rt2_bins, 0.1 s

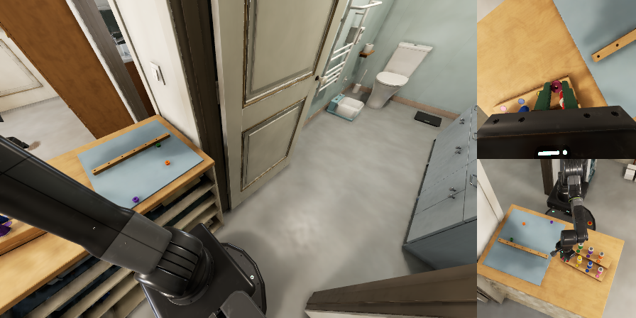R 638 201 140, 13 -6 -99, -44 -90 0, 19. Base. Head -45 48. Camera -113 -55 576, 47 -47 -74, -71 -71 0

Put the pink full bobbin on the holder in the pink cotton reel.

0 125 148 128 128 128 141 254 128 128 128 128 128
